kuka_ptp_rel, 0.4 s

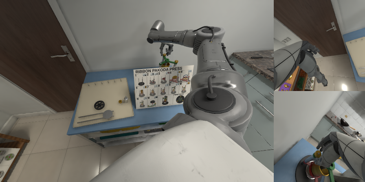R joints 65 77 -73 76 66 -101 126, 606 -688 222, -1 -1 -100, -41 -91 1, 33, tips 15 26 134, 25 75 135, 6 75 135, -11 43 70. L joints 62 70 -19 124 76 -106 57, 583 313 465, 0 0 -100, -100 0 0, 104, tips 9 10 133, 25 -112 135, 7 -113 135, -11 -113 131. Torso joints 744. Base. Head -35 50. Camera 120 -45 638, 52 -37 -77, -57 -82 0

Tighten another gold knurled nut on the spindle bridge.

R: PTP_REL {A1 -6.23, A2 13.22, A3 -1.24, A4 15.77, A5 -7.39, A6 31.28, A7 -30.99}
R: GRIP(32.9)
L: PTP_REL {A1 -0.16, A2 -0.13, A3 -0.19, A4 -0.11, A5 -0.28, A6 0.17, A7 -0.10}
SET_torso({t1 1.4})
